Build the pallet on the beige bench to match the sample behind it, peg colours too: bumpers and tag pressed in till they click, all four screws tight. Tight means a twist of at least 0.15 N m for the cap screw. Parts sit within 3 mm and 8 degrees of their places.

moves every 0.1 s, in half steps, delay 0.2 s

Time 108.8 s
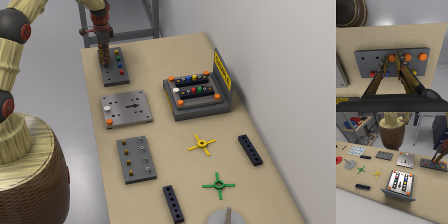C544 R434816650500600500477500597022e407675575

R505444487
R519440467
R534448437500500500500
R549464415
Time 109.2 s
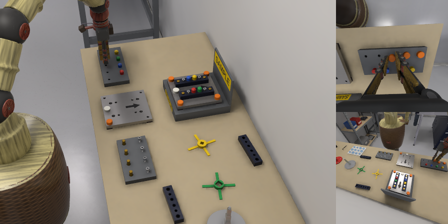C544 R435808649500600501477499597022e407668571

R554478407
R555490405
R555498405
R555496405
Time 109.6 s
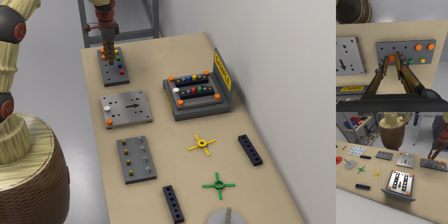C544 R445802632500600501477499597022e413659560

R556498403
R556496403
R556496403
R555496405
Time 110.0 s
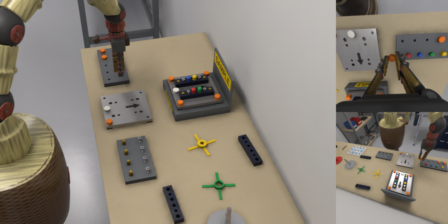C544 R457802613500600501477499597022e419654550

R555496405
R556498403
R556496403
R557500406
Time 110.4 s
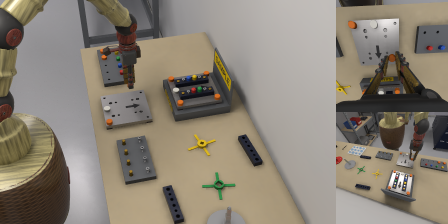C544 R468802593499600501477499597022e425651540

R554510407
R546524420
R532538440
R518540464
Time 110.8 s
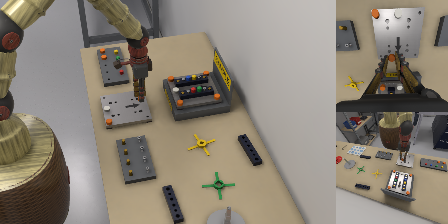C544 R480803574499600501477498597022e432651531

R506532485
R500516496499500497500
hold
R499498497
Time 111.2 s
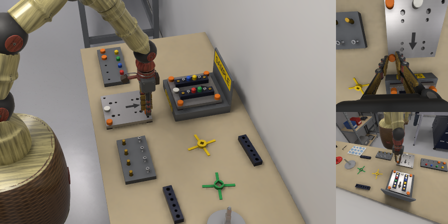C544 R483811568499600501477499597022e436655532

hold
hold
hold
R498500499
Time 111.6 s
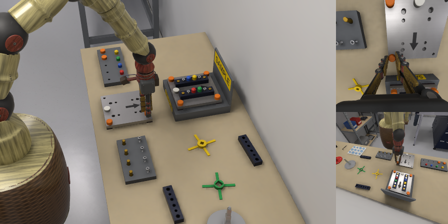C544 R483812568500600501477500597022e436655532

R499504502
R499508502
R498510499
R498514496
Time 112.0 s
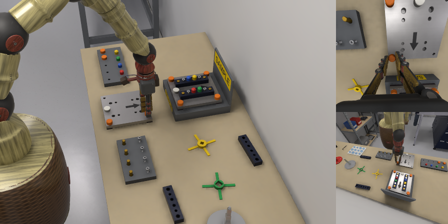C544 R484813568500600501477500597022e437656532

R498518496
R498524496
R499530497
R498516499
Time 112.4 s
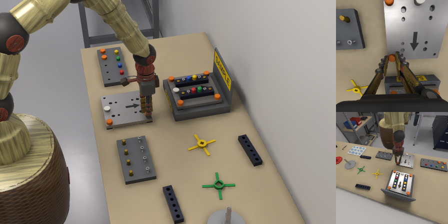C544 R483815568500600501477499597022e438658533

R498516499
hold
hold
R499504497
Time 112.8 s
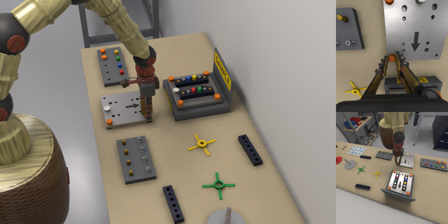C544 R483816568500600500477500597022e439659534

R499494497
R498490499
hold
hold
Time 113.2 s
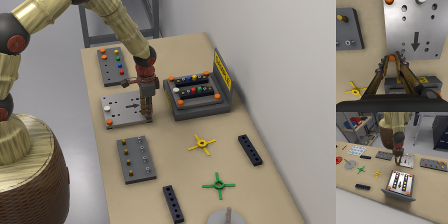C544 R483816568500600500477500597022e438658533

R498490499500500500510
R498490499500500500509
hold
hold
hold
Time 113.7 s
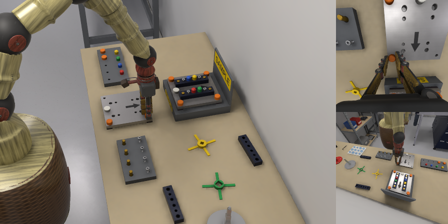C544 R483816568500600500477500597022e438658533

hold
hold
hold
hold
hold
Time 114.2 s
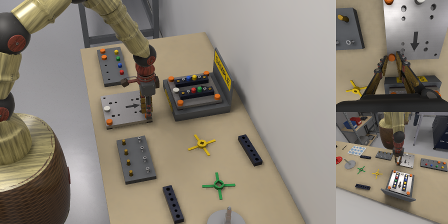C544 R483815569500600500477500597031e438657533

R499492497
R498478496
R494462503500500500505
R486450520
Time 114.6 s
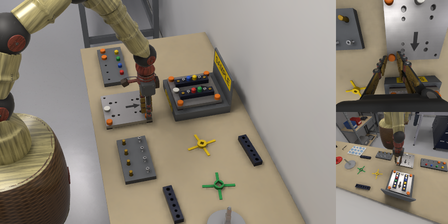C544 R484814569500600500477500597031e437656533

R473454547
R457466574
R446482593
R442492600
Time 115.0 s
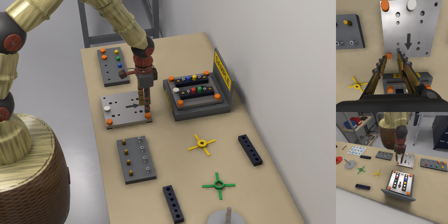C544 R480806575500600500477500597036e431652535

R440496599
R441496598
R441496598
R441496598
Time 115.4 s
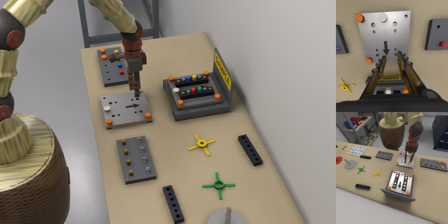C544 R468805596500600499477501597036e424654546

R442496600
R442496600
R442498600
R443498599
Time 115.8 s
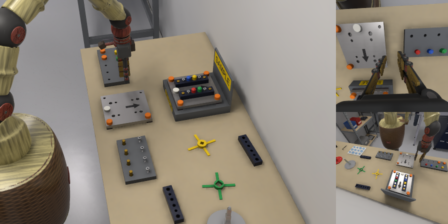C544 R457805617500600499477501597036e417659556

R441496598
R443494599504500500500
R441496598
R443500599
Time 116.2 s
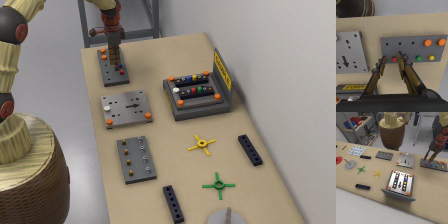C544 R445805638500600499477501597036e411666567

R446506589
R456516572
R471520546
R487518522
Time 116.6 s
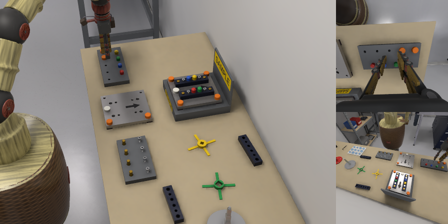C544 R434806657500600500477500597036e406676577

R494512506
hold
hold
hold
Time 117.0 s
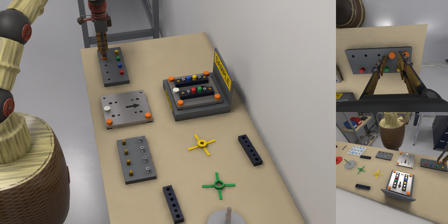C544 R431810662500600500477500597036e405680579

hold
R499512497
R499526497
R498528496
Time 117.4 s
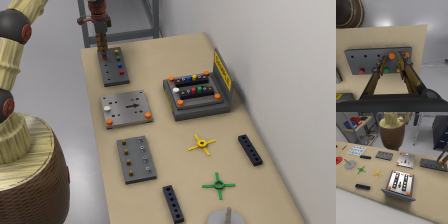C544 R431811663500600501477499597036e405680579

R498514499500500500500
hold
hold
R499496497500500500464
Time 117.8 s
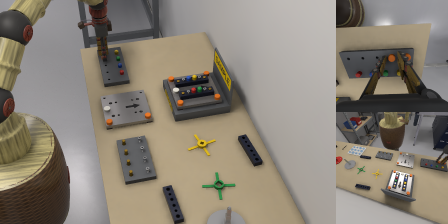C544 R431816662500600500477500597036e405683580

hold
hold
hold
hold
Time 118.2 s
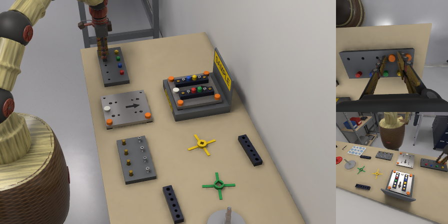C544 R431816662500600500477500597034e405684581

hold
hold
hold
R499494497
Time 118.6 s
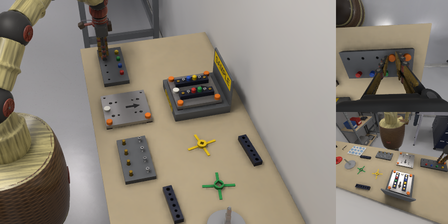C544 R431816662500600500477500597022e405684581

R498482496
R498468496
R498450487
R500442472
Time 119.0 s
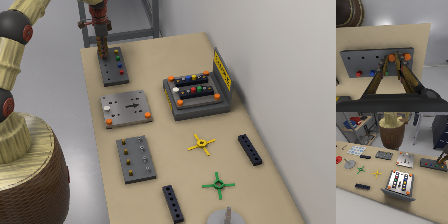C544 R431813662500600500477500597022e405682580

R506442439
R508454407500500500500
R511472389
R513486382
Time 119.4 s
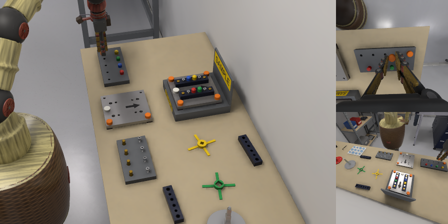C544 R432803652500600501477499597022e405668571

R511496381
R510498383
R508498382
R511498381
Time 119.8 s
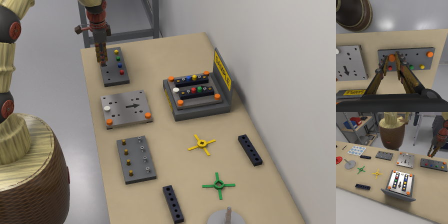C544 R435802628500600501477499597022e406656559

R511506381
R510516388
R507530412
R505540443
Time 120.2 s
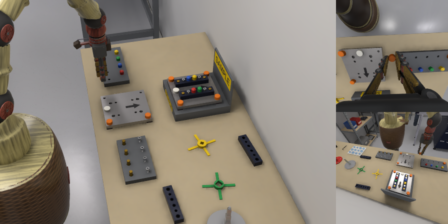C544 R437803604500600501477499597022e408649548

R501538470
R500526488
R499510495
hold
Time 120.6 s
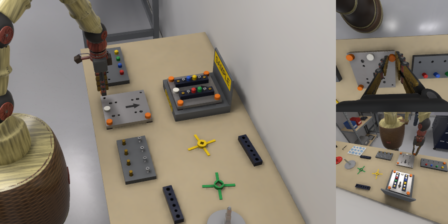C544 R438811597500600500477500597022e411652548

hold
hold
R500502496
R500506496
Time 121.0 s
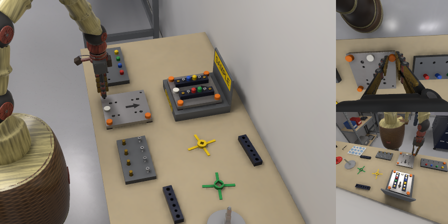C544 R437812596500600500477500597022e411652548

R500510496
R499508497
R499512497
R499516497
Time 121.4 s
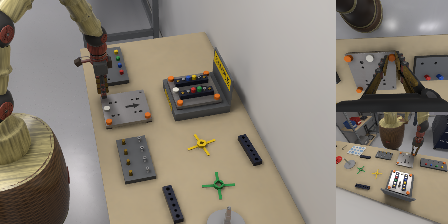C544 R438814596500600500477500597022e411654549

R498518499
R498516499
R497518498
hold
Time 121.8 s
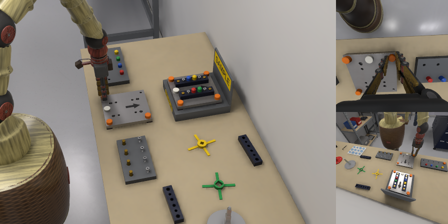C544 R438816596500600500477500597022e412655550

hold
R498504499
R499494497
R499492497
hold
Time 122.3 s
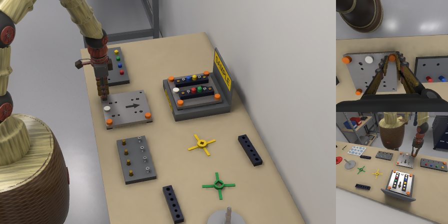C544 R438816596500600500477500597022e412655550

hold
R498492499500500500510
R498492499500500500509
hold
hold
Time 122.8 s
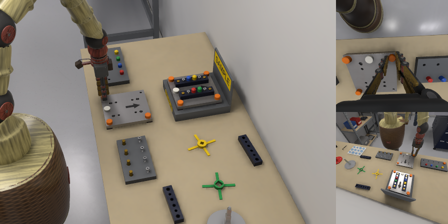C544 R438816596500600500477500597022e412655550

hold
hold
R499490497
R499476497
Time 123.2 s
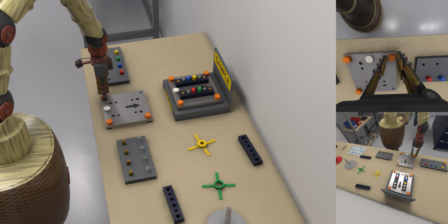C544 R438815596500600500477500597031e412655550

R497462505501500498505
R495454520
R492456549500500500500
R489468579
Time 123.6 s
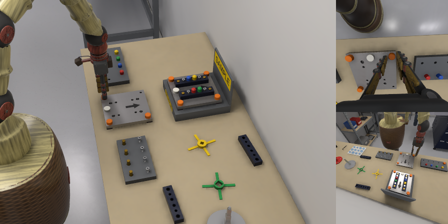C544 R438810597501600501477500597031e410651547

R486482600
R485492609
R485494609
R484494607
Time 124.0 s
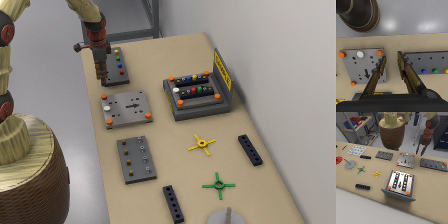C544 R436805614500600500477500597036e407655555

R485494605
R485496605
R484496607
R484496607
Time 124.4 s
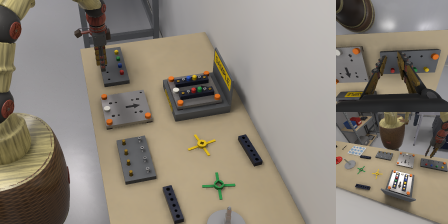C544 R433805636500600499477501597036e405664566

R484498607
R484500607
R486506596
R488514576
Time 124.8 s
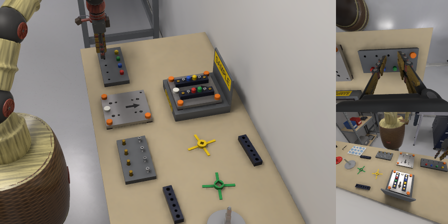C544 R430805659500600499477501597036e404677578

R492518549
R495516525
R498510508
R498504499
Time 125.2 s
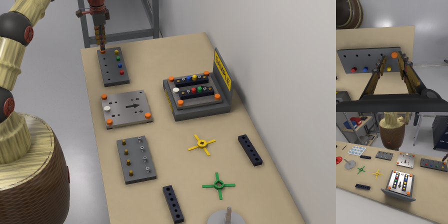C544 R429809674500600499477501597036e403689584

hold
hold
R498512496
R498526496
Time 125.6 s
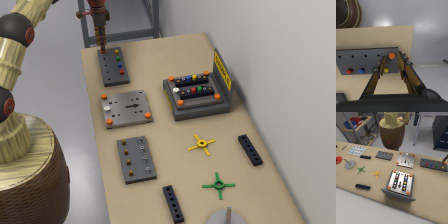C544 R428810675500600500477500597036e403689585

R498530496
R498516499
R499504497
hold
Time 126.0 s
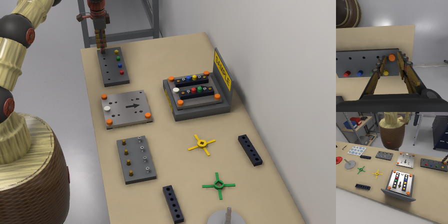C544 R428815675500600500477500597036e403693586

R500494496500500500464
R498496496
hold
hold
